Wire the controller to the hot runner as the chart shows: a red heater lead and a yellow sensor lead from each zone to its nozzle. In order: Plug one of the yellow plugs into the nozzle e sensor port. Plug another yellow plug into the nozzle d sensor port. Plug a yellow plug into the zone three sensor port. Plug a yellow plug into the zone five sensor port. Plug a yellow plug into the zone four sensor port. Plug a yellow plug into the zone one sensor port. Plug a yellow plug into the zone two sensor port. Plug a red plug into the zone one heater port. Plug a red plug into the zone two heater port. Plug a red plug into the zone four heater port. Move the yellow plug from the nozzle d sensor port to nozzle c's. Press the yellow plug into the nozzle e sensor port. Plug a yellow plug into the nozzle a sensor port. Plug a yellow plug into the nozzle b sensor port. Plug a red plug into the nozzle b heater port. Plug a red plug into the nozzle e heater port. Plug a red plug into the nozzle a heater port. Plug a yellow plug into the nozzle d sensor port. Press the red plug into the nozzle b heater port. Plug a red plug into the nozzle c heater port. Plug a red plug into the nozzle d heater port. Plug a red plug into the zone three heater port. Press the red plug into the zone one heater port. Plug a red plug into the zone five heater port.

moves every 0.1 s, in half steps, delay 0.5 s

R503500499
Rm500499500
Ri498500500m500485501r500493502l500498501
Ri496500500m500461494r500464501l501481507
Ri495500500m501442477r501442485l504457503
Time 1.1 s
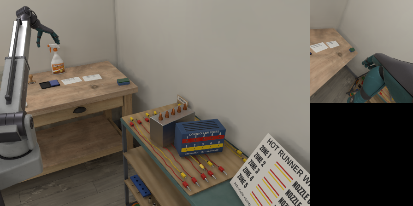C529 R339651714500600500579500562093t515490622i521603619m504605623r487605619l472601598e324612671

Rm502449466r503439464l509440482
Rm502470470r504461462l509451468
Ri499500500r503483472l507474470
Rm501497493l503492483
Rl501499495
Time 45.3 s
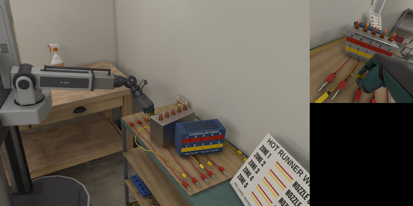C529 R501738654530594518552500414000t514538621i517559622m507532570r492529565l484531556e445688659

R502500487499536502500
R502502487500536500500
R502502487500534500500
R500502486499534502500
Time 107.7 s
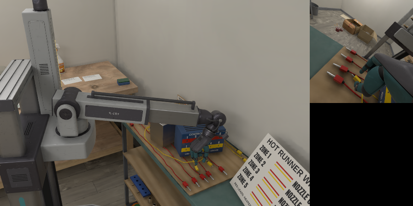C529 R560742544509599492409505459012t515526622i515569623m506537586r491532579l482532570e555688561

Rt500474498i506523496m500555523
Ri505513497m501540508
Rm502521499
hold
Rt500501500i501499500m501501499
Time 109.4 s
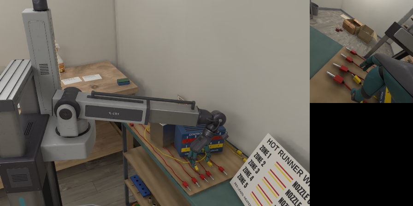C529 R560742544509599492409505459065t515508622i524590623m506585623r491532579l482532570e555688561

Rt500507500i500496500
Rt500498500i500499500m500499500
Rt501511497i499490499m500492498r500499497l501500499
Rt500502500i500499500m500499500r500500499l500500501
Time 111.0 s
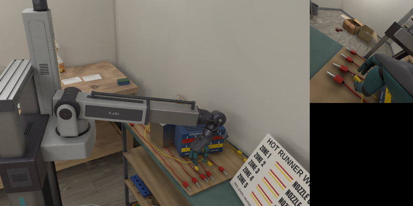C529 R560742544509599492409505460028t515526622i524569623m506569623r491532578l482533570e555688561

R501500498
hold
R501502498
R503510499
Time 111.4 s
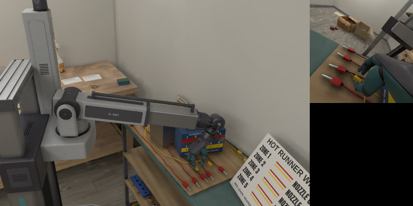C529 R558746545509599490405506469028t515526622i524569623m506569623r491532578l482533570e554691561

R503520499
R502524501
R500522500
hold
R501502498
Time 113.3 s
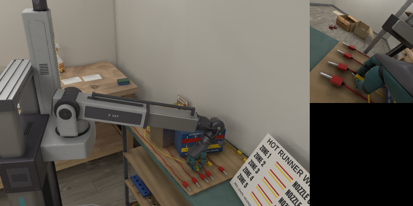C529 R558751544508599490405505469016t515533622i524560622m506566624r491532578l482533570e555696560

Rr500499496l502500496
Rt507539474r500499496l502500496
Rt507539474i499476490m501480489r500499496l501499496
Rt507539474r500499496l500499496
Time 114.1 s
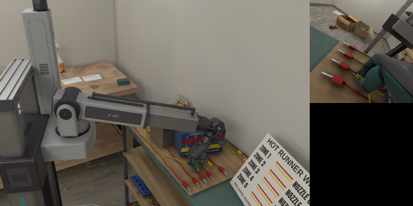C529 R558751544509599490405505469006t515538621i521560622m504559622r492530573l483531564e555696560

R500494500r500500496l500501499
R502492501
R501492503
R501494503r500500497l501500500
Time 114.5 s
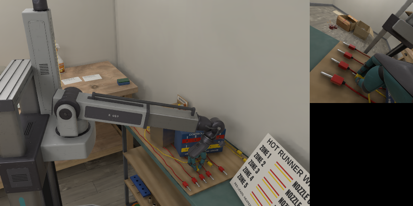C529 R558751545509599490405505469007t516538621i521560622m507559622r492529568l483530559e555696560

hold
R501500498
R501500498
hold
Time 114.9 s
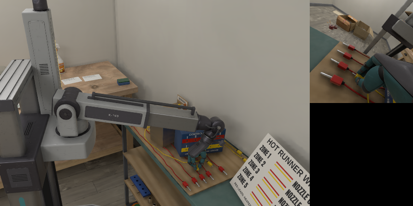C529 R558750545509599490405505469007t516538621i521560622m507559622r492529565l483531557e554695561

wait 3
R501500498
R503500495
R502500494
R502500494
R503500492
R503500492
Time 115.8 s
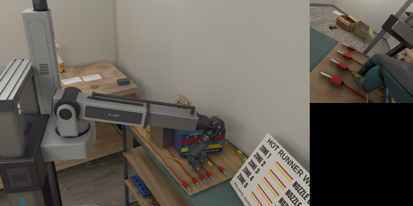C529 R558749545509599490405505469007t516538621i521560622m507558622r492528564l483531556e554694561

hold
hold
hold
hold
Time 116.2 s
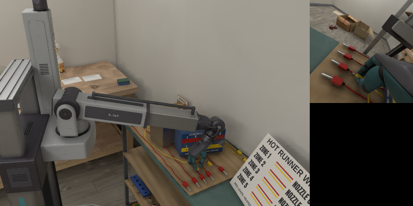C529 R558749544509599491405505469007t516538621i521560622m507558622r492528564l483531556e555695560

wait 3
R503500492
R504500491
R502498489
R502498489
R504500491
hold
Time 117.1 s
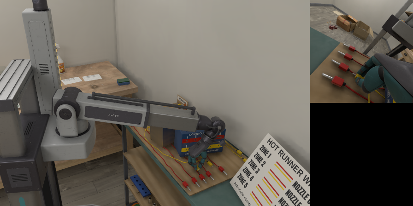C529 R558749544509599491405505469007t516538621i521560622m507559622r492528564l483531556e555695560

Rt509540473m498479488
hold
hold
hold
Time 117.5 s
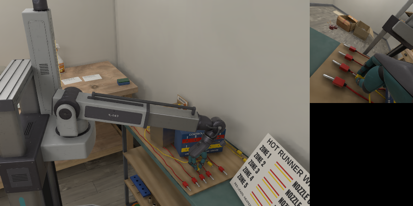C529 R559749543509599491405505469007t514538621i521559622m507559622r492528564l483531556e555694559

hold
R501500491
R503500488
R505500486
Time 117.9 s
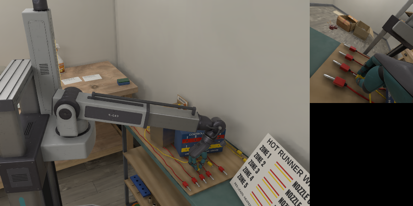C529 R559749543509599491405505469007t514538621i520559622m505559622r492528564l483531556e555695559

R503498488
R502498489
hold
Rt511540473
hold
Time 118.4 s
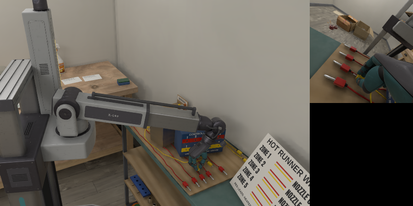C529 R559749542509599491405505469007t513538621i520559622m504559622r492528564l483531556e555695558

hold
hold
hold
hold
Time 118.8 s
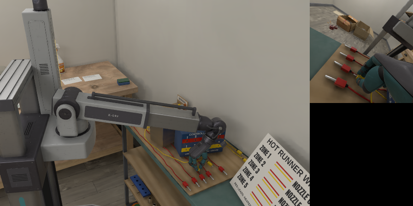C529 R559749542509599491405505469007t513538621i520559622m504559622r492528564l483531556e556694558

hold
hold
hold
hold
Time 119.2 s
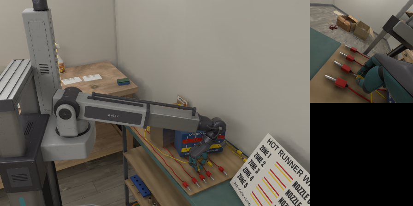C529 R559749542509599491405505469007t514538621i521560622m504559622r492528564l483531556e556694558

hold
hold
hold
hold
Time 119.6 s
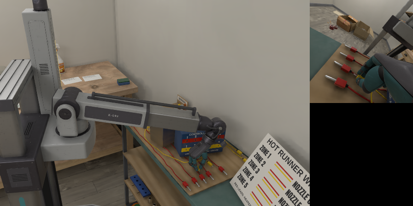C529 R559749542509599491405505469007t514538621i521560622m504559622r492528564l483531556e556694558

hold
hold
hold
hold
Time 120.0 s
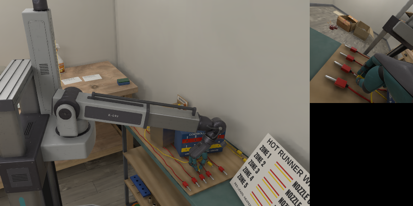C529 R559749542509599491405505469006t514538621i521560622m504558622r492528564l483531556e556694558

hold
hold
Rt503531478m501480489
Rm500485492
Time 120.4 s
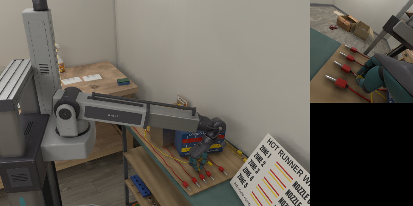C529 R559749542509599491405505469006t515538621i521560622m504558622r492528564l483531556e556694558

Rt504525481i498480491m500497499
Rt498491506i503508502m501515509r499503514l499501515
Rt498493506i502505501m501511509
Ri500504501m501508507l499502512
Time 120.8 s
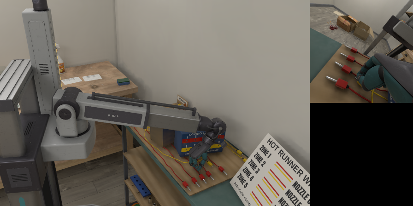C529 R559749541509599490405505469000t518550616i521554621m505545615r492528564l483531556e556694557

Rm501503504
R502500497i500500501
R501500498
Ri500499500
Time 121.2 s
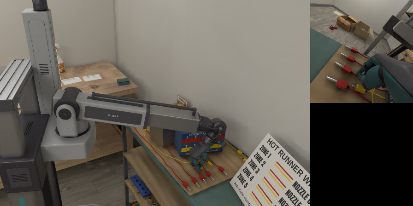C529 R559749541509599490405505469000t517551616i523555621m505544615r492529567l483531559e556694557

Ri500497499
Ri500495499
Ri500497499
Rt497491501m500509502
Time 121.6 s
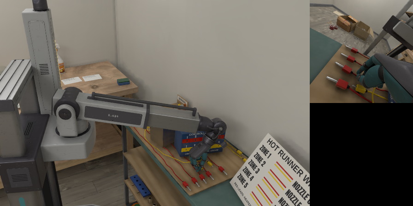C529 R559749540509599490405505469000t518548621i524560622m506547621r491532579l482532570e556694557

R502490501t497488501i500502500m501512502
R502482501t498485501i500505501m501515502
R505480503500496500500t499487501i500509501m500513501
R509484508499492502500t500489500i500509501m500510500
R512490518499484502500
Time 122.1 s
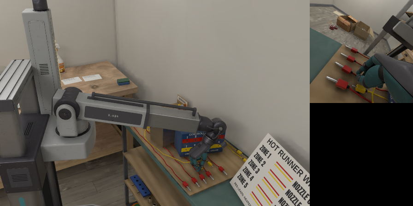C529 R559749541509599490405505469000t518548621i524558622m506547621r491532579l482532570e556694557

R513496523499478502500m500503500
R512498525499482502500
R510500521499486502500
hold
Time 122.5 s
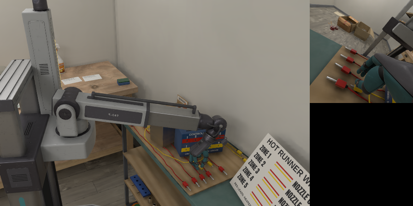C529 R560746541509599490406505467017t515532622i524564623m506564623r491532579l482532570e556692558

R502500504
hold
hold
R501514498
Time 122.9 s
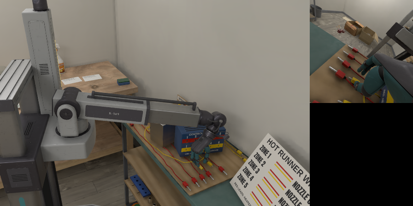C529 R562745546509599491411503455027t515527622i524568623m506568623r491532579l482532570e557691564

R503528499
R502532501
R500530500
R500516500
hold
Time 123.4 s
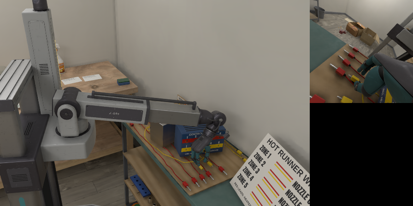C529 R563745548509599491412503453027t515526622i524568623m506568623r491532579l482532570e557691567

R500502500
Rm500501500
hold
Rt500502500i500496499m500499500
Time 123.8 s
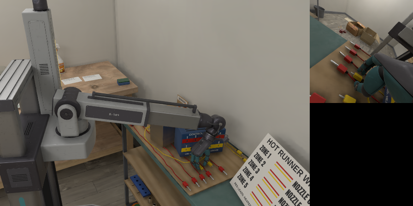C529 R563751548509599491412503453027t515526622i524568623m506568623r491532579l482532570e557696567

Rt500505500i500493499m500496500
hold
Rt500504500i500497500m500496500
Rt500504500i500498500m500496500
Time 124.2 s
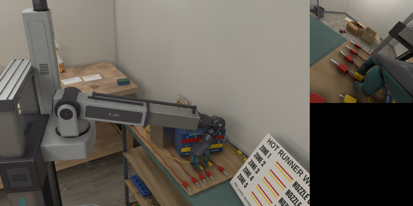C529 R563752548509599491412503453027t515526622i524568623m506568623r491532579l482532570e557697567

Rt500504500i500498500m500496500
Rt500504500i500497500m500495500
Rt500502500i499502500m500495500
Rt500500499m500495500
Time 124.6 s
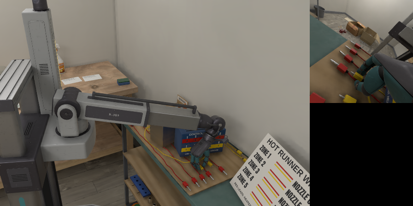C529 R563752548508599491412503453021t515529622i524563622m507566623r491532579l482532570e557697567

R503502499t500502499i499498500m500499500
Rt502519493i499489497m499492496r500499497l501500499
Rt504534483i497480493m498484491r500499496l501499496
Rt507541474i496476491m498479488r500499496
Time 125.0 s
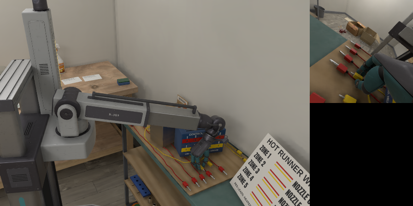C529 R563752548508599491412503453014t515533622i524561623m507562623r491532579l482532570e557697567

Rr500499496l502499496
Rr500499496l502500496
Rt507541473i495478490m499479488r500499496l501500496
Rt508542473i495478490m498478488r500499496l501499496
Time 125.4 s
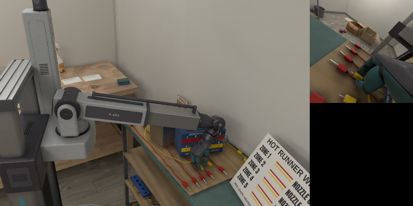C529 R563751548508599491412503453011t515534622i523560622m507559623r491531578l482532570e557697567

Rt508543473i494477490m498477488r500499496l500499496
R501496498r500499496l500500496
R500494500r500499496
R500496500t508544472m497476487r500500496l500501498
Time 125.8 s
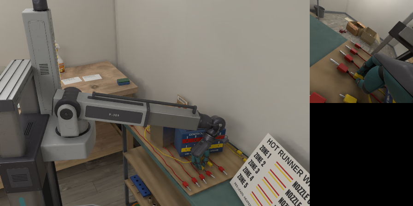C529 R563752548509599491412503453007t515536621i524557622m506558622r491530574l483531565e557697567

R503498499t508545471i494477489r500500496
hold
Rm497475486r500500497
hold
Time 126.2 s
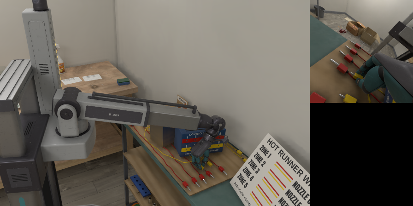C529 R563751548509599491412503453007t514536622i525557622m507558623r492529569l483530559e557697567

hold
hold
hold
hold
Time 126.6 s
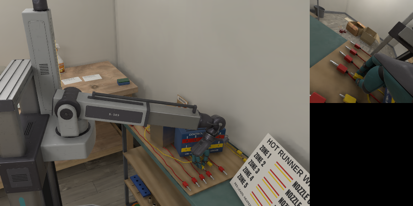C529 R563751548509599491412503453006t514535622i524556621m507557623r492529566l483531557e557696567

hold
hold
hold
hold
hold
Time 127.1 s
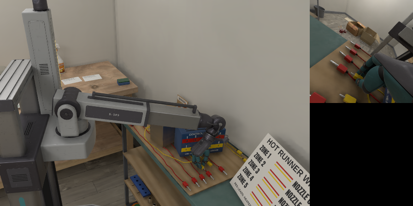C529 R563751548509599491412503453006t514535622i523556621m506557623r492529565l483531557e557696567

R501500498
R502500494
R504500491
R507500490
R507500490
R506500487
R506500487
R507500486
R508500484
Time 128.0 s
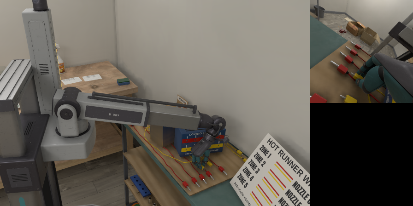C529 R563751547509599491412503453006t513535622i523556621m506557623r492529565l483531557e557696566

R510500482
R510500482
R510500482
R508500484
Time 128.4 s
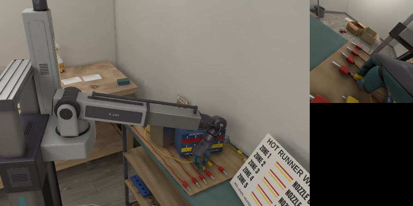C529 R564751546508599491412503453006t512535622i523556621m506557624r492529565l483531557e558696565

R507500486
hold
hold
hold
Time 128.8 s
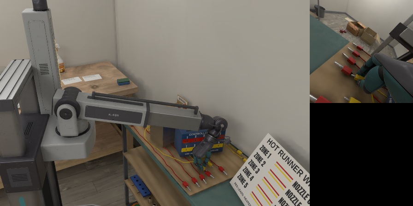C529 R564751545508599491412503453006t509535622i523555621m506557624r492529565l483531557e559696564

hold
hold
hold
hold
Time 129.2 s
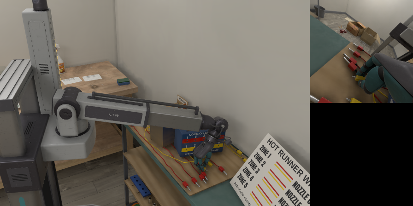C529 R565751544508599491412503453005t505536621i523554621m506558624r492529565l483531557e559696563

hold
hold
hold
hold
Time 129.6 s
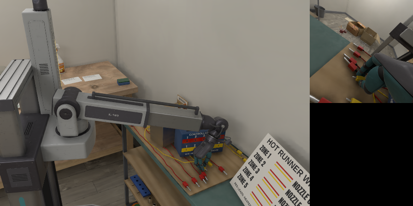C529 R565751544508599491412503453004t504536621i522553621m506558624r492529565l483531557e559696563

hold
hold
hold
hold
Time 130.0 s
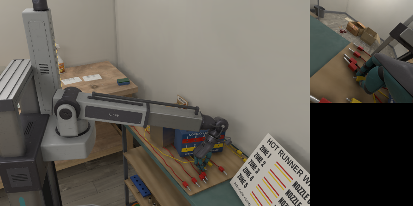C529 R565751544508599491412503453004t503537620i522553620m506558624r492529565l483531557e559696563

hold
hold
hold
hold
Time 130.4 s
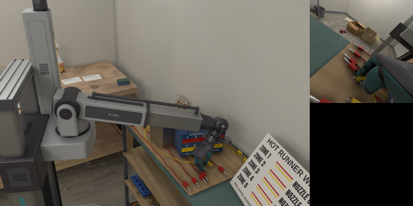C529 R565751543508599491412503453003t502537620i522552620m506558624r492529565l483531557e560696563

hold
hold
hold
hold
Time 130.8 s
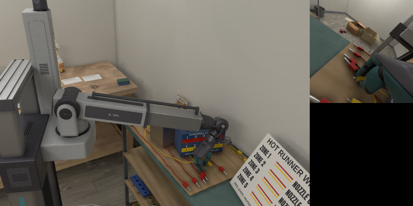C529 R565751543508599491412503453003t502537620i522552620m506558624r492529565l483531557e560696563

hold
hold
hold
hold
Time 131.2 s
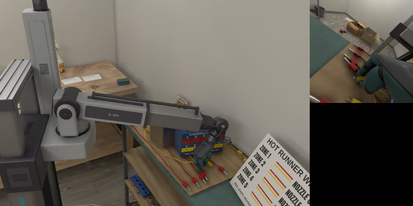C529 R565751543508599491412503453003t501537620i522552620m506558624r492529565l483531557e560696562

hold
Rt520543474r500500498
hold
hold
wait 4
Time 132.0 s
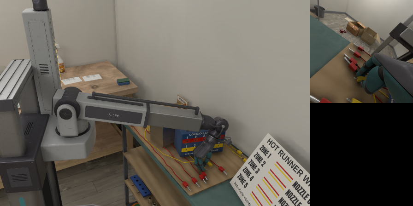C529 R565751543508599491412503453002t500538620i522552620m506558624r492529565l483531557e560696562

hold
hold
Rt524541475m497472483
Rt520524485m497478487
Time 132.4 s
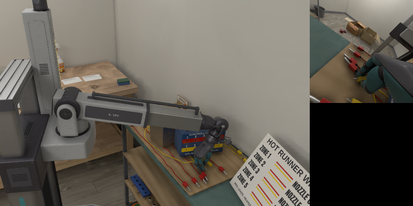C529 R565751543508599491412503453001t499539619i522551620m507558624r492529565l483531557e560696562

Rt520524485i499499500m497477486
Rt520524484
Rt520525483m496476485
Rt520525483m496475486
